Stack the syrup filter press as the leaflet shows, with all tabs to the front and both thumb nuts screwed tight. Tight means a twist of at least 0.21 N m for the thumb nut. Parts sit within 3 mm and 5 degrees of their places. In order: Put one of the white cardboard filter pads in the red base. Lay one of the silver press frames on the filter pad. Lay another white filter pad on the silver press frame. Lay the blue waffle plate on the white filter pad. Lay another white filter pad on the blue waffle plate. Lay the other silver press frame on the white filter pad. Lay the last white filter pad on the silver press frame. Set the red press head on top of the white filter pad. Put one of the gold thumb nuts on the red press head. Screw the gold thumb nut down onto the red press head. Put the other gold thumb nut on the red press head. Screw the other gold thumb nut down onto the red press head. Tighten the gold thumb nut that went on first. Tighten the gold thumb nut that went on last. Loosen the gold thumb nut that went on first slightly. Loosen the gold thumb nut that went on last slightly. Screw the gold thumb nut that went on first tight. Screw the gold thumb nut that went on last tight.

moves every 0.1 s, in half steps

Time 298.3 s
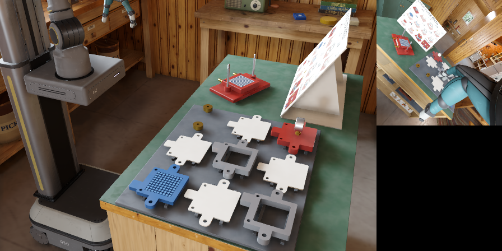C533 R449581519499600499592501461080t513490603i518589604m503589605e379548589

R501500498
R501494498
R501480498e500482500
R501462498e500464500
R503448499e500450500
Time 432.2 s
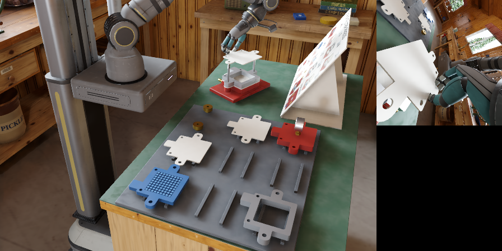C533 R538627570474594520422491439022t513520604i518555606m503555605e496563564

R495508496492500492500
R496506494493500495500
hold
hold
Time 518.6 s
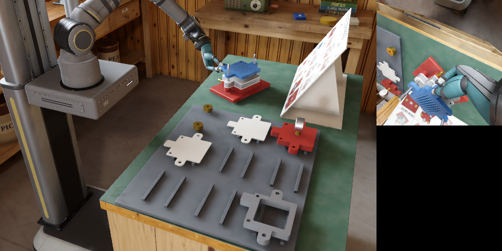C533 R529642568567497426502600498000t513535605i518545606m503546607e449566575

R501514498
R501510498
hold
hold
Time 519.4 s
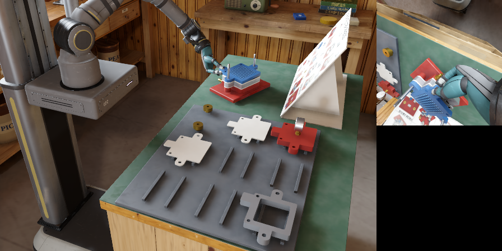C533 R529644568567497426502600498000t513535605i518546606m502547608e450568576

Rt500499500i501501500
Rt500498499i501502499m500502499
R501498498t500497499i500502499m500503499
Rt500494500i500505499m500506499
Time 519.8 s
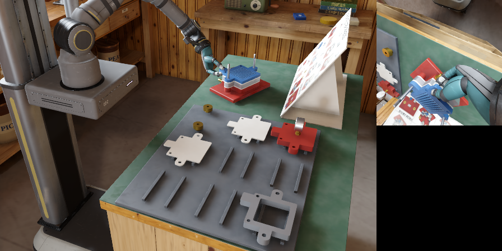C533 R530644567567497426502600498004t513532604i519549606m502550607e450568576

Rt500491500i500509499m501509498
Ri499508499
Ri499503500m501502499
Ri499499500m500498499
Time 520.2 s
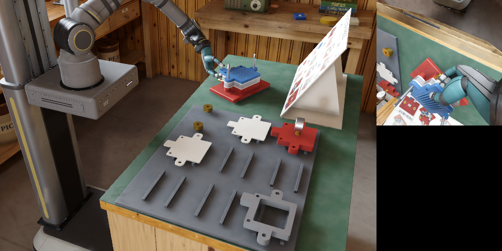C533 R530644567567497426502600498020t513525604i518557605m503557605e450568576

Ri500497501m500497500
R497500503
R492500508
R485498513
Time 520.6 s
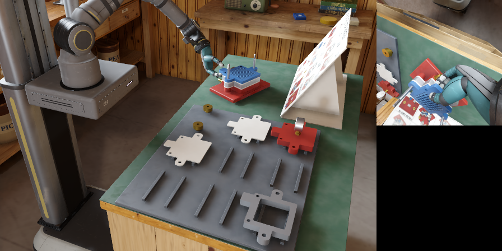C533 R529644568567497426502600498018t513524604i518555606m503555605e450568576

R479498517
R474496524
R473496527
R475496526
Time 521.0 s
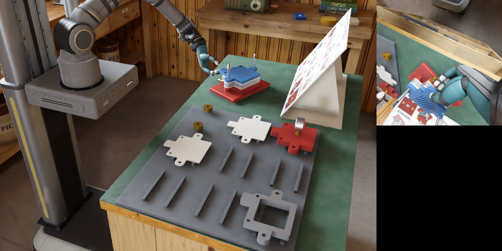C533 R525644573567497426502600498017t513524604i518554606m503554605e448567577

R480496522500498500500
R485492513499492502500
R490490507498482504500
R494488499498474505500
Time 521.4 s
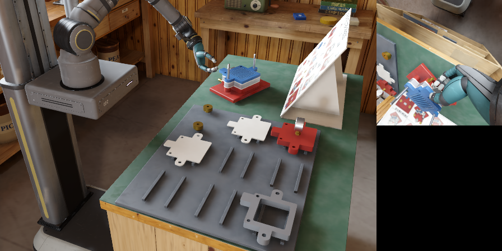C533 R522643575571497430501600498017t513524604i518554606m503554605e446565578

R493486497495470507500
R491484496495468507500
R491482496497468507500
R491480492499466508500
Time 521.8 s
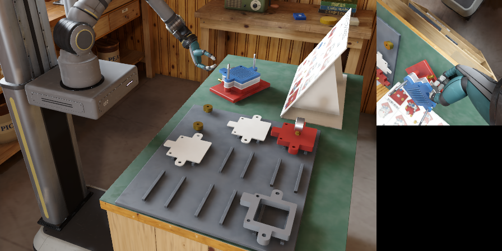C533 R521640576583499445498600495017t513524604i518554606m503554605e442559575

R491478490499464508500e469456476
R490478487500464509500
R489478486500464509500
R488478484500464509500
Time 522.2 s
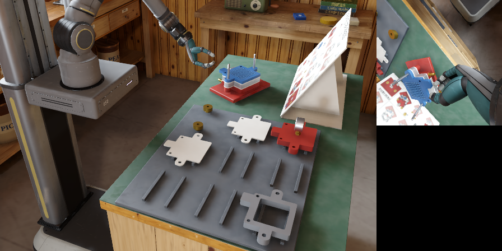C533 R520637574592503462495600494017t513524604i518554606m503554605e436551570

R487478479500462509500
R486480477500462509500
R488480473502464510500
R487480470502464510500
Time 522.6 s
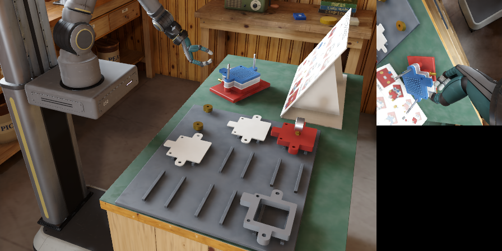C533 R518633571599509486490599493017t513524604i518554606m503554605e431544562

R488478468502466510500
R487480466500466509500
R486480463499466508500
R484482458499468508500
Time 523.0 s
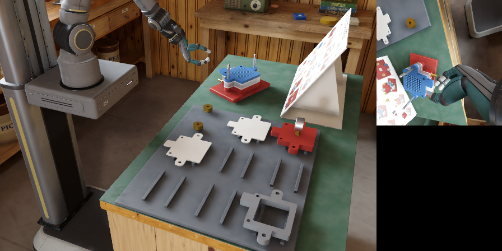C533 R516631567599513504487599491017t513524604i518554606m503554605e426539552

R483482455499468508500
R484482452496470509500
R486484448493470510500
R486486443492472509500
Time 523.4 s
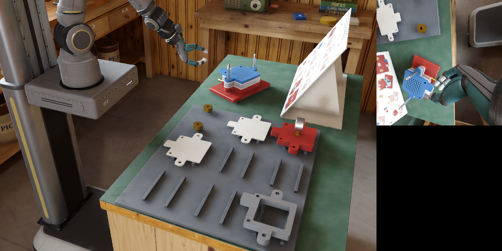C533 R512627558595520523483598485017t513524604i518554606m503554605e421536543

R484486443492474509500
R483488440489474510500
R482490437486474511500
R483492434484476512500
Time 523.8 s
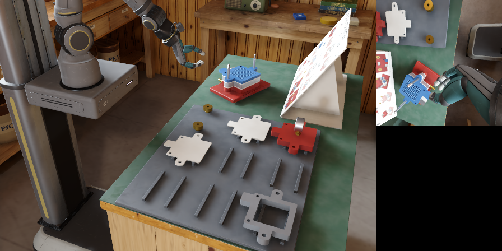C533 R509625548589528536481595476017t513524604i518554606m503554605e415535537

R483492429482478516500
R485494426481478518500
R485494424479478519500
R484496421478478521500
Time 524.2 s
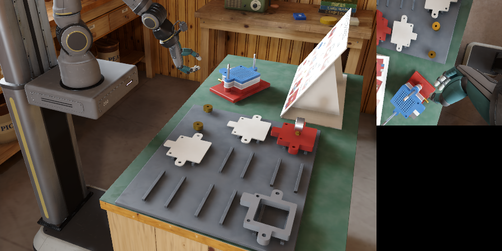C533 R506625538581539543476590464017t513524604i518554606m503554605e412535535

R484496421477478523500
R485500419475478526500
R487502420475478528500
R491504420474480530500
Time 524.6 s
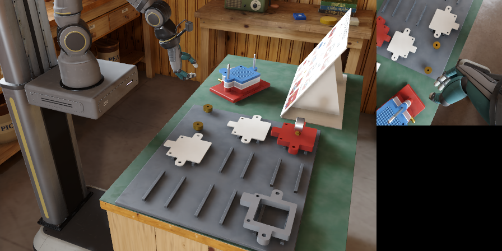C533 R503625523566559547468578446017t513524604i518554606m503554605e414535534

R493506421474480530500
R493508422475480533500
R491510422474480534500
R491510422476482535500e560516518
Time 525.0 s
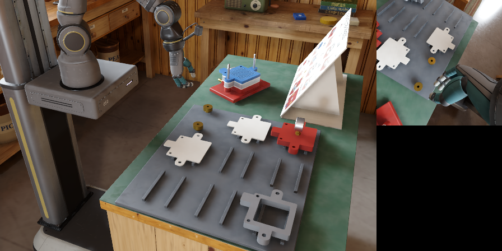C533 R501626511550575544463564433017t513524604i518554606m503554605e422536536

R490510423475482537500
R492510424475482537500
R489510425475484537500
R490512423478486536500
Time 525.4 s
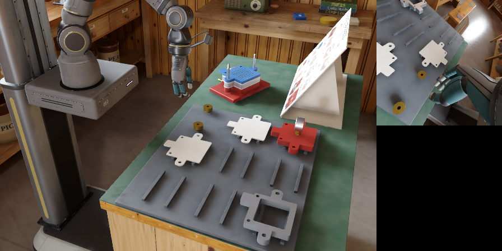C533 R498629496524590535458542420017t513524604i518554606m503554605e433540539

R489514425478488536500
R491516431480488535500
R491514435480488535500
R492514440481490533500
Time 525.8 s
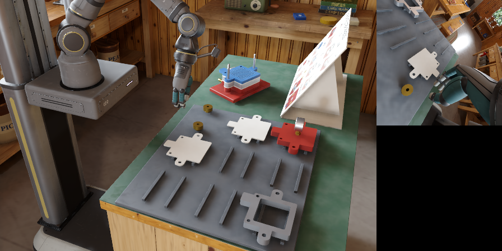C533 R496631484502597525457524413017t513524604i518554606m503554605e444546539

R492514444482490531500
R493514447483492530500
R494514449483492528500
R497512453484494526500
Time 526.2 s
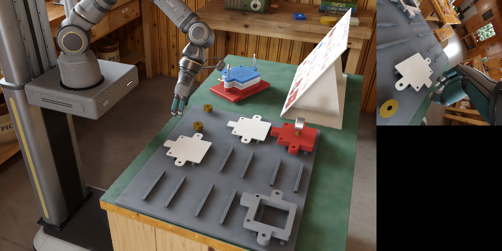C533 R495634475484597515459507409017t513524604i518554606m503554605e453553538

R496510459486494522500
R497506472491496516500
hold
hold
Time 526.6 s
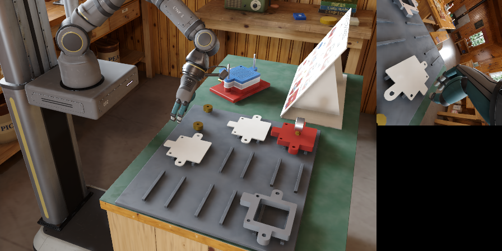C533 R494635470475596510460499408017t513524604i518554606m503554605e457557538

R501500498
hold
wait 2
B505506500
B514516500
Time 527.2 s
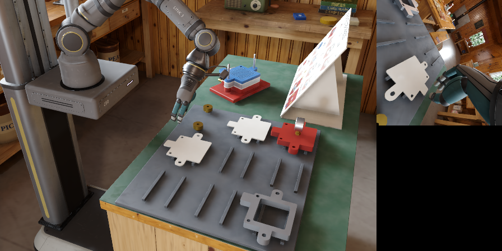C533 R495635471475596510460499408017t513524604i518554606m503554605e458557538

B525528500
B533537500
B538544500
B539546500
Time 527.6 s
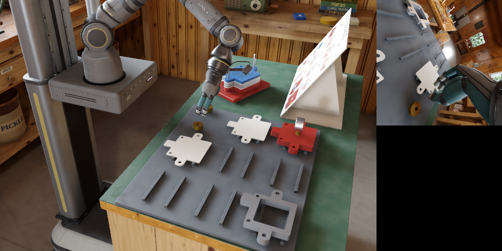C533 R515635481475596510460499408017t513524604i518554606m503554605e475557546

B539545500
B535540500
B529533500
B519522500
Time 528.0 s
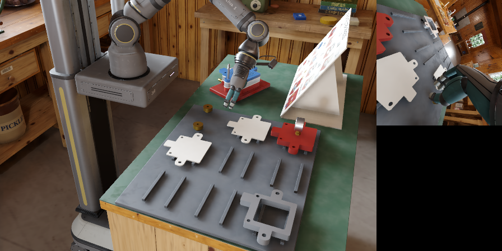C533 R532635490475596510460499408017t513524604i518554606m503554605e495557556

B509511500
hold
hold
hold
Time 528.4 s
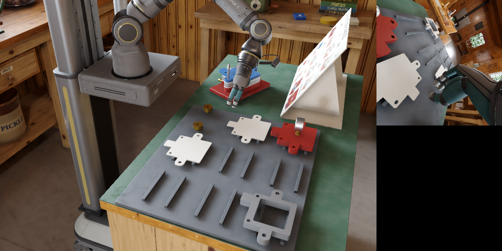C533 R535635491475596510460499408017t513524604i518554606m503554605e498557558

hold
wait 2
R498506499t500495501i500505500m500505500
R497512501t500490501i500510500m500510500
R497520501t500490500
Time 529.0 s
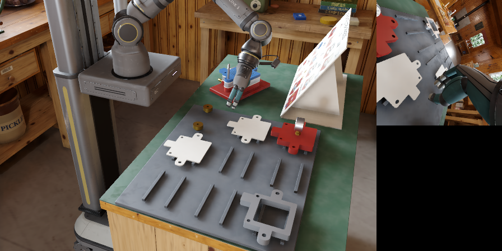C533 R535635491475596510460499408021t513522605i518556606m503556605e498558558

R497528501
R497538501
R497546501
R497546501
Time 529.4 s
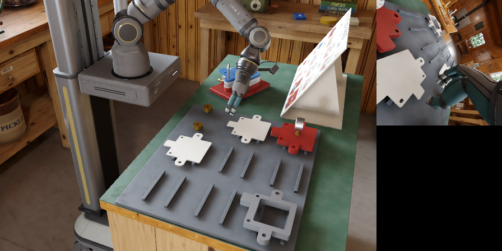C533 R534641491475596510460499408037t513514604i518564606m503564605e500560558

R499546502
R499538502
R500534500
R501526498
